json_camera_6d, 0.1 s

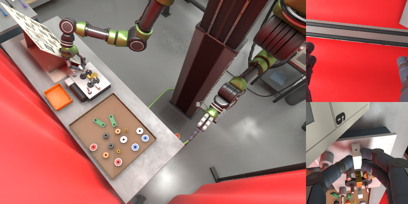R -419 -202 1098, 21 57 79, 71 -65 28, 7, tips 0 -12 144, 12 12 146, -12 12 146. L 186 132 824, -66 62 -43, -12 48 87, 126, tips 0 75 145, 12 -74 147, -12 -74 147. Base. Camera 1857, 7 -43 -90
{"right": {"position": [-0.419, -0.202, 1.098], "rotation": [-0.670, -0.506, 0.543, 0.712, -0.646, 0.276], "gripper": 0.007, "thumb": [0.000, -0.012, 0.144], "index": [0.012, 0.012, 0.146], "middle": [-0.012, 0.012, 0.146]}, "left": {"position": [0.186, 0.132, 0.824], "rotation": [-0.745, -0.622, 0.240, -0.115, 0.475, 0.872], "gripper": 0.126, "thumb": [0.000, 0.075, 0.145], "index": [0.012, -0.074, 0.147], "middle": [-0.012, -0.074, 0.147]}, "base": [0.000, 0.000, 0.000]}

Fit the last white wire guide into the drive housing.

{"right": {"position": [-0.419, -0.196, 1.108], "rotation": [-0.670, -0.505, 0.544, 0.711, -0.647, 0.276], "gripper": 0.000, "thumb": [0.000, 0.006, 0.136], "index": [0.012, -0.006, 0.138], "middle": [-0.012, -0.006, 0.138]}, "left": {"position": [0.187, 0.132, 0.824], "rotation": [-0.745, -0.623, 0.239, -0.117, 0.475, 0.872], "gripper": 0.126, "thumb": [0.000, 0.075, 0.145], "index": [0.012, -0.074, 0.147], "middle": [-0.012, -0.074, 0.147]}, "base": [0.000, 0.000, 0.000]}
